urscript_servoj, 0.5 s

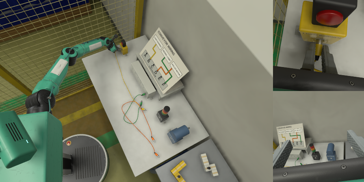R joints 47 46 8 142 -108 82 32, 465 -244 660, 81 57 -15, 56 -83 -10, 110. L joints 33 66 -55 33 122 -34 -44, 531 872 56, 55 15 -82, 27 -96 1, 13. Torso joints 779. Base. Camera 468 -140 1460, 10 38 -92, 99 -16 5
servoj([0.8205, 0.8041, 0.1362, 2.4718, -1.8772, 1.4277, 0.5525]) # right
rq_move(0) # right
servoj([0.5845, 1.1516, -0.9683, 0.5752, 2.1310, -0.5895, -0.7679]) # left
rq_move(224) # left
set_torso([0.779])
set_base([0.000, 0.000, 0.0000])

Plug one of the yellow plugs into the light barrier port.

servoj([0.8188, 0.8049, 0.1399, 2.4727, -1.8750, 1.4278, 0.5522]) # right
servoj([0.5709, 1.1621, -0.9651, 0.5944, 2.1374, -0.5838, -0.7661]) # left
rq_move(255) # left
set_base([0.000, 0.000, -0.0003])
